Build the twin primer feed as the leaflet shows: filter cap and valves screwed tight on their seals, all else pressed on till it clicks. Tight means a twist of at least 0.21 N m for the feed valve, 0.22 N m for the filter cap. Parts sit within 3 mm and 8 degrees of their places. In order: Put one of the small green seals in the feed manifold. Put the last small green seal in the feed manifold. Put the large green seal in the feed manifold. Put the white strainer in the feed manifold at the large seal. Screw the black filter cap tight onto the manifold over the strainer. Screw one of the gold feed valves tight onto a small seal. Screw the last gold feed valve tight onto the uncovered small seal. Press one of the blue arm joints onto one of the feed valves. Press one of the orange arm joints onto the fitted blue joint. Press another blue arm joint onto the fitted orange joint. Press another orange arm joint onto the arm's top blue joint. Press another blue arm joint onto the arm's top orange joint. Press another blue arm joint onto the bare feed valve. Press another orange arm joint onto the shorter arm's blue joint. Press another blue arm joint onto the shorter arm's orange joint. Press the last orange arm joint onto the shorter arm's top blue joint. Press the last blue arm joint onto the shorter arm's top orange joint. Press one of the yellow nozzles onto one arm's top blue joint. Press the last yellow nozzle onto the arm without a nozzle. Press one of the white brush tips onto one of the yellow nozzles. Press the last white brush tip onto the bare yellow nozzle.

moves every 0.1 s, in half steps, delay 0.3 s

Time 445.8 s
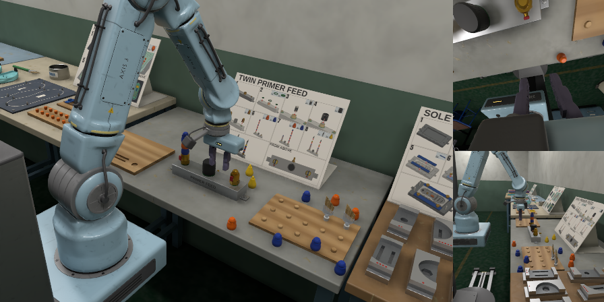C528 R501632469500600501583501444032e461517436

R524546456
R512564479
R505564494
R502554498
R500540500
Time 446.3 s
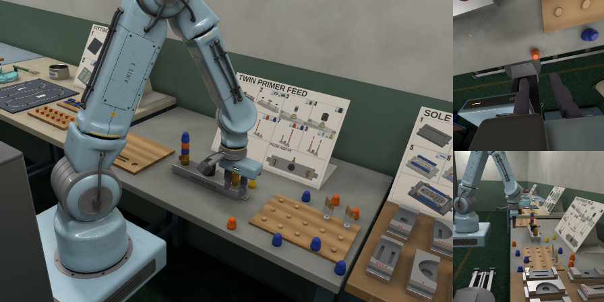C528 R511639451500600501583501444032e471519433

R498528500
R498514500
R500504500
hold
hold
